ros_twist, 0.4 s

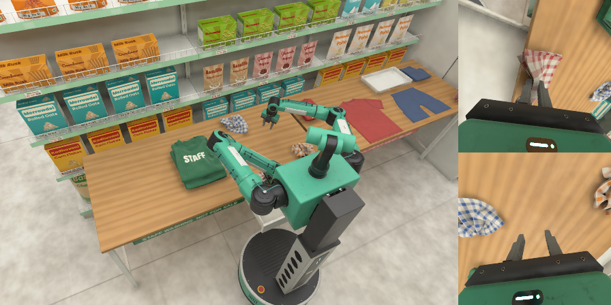R 675 -172 964, 9 0 -100, -82 -57 -7, 43. L 349 18 874, 40 0 -92, 91 12 40, 13. Base. Camera -431 708 2359, 56 -30 -77, -43 -90 4

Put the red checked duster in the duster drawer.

right_twist: {linear: {x: 0.000, y: 0.001, z: 0.000}, angular: {x: 0.00, y: 0.00, z: 0.00}}
right_gripper: {position: 0.043}
left_twist: {linear: {x: 0.027, y: -0.003, z: 0.050}, angular: {x: -0.06, y: 0.55, z: 0.18}}
left_gripper: {position: 0.000}
cmd_vel: {linear: {x: 0.000, y: 0.000}, angular: {z: 0.000}}
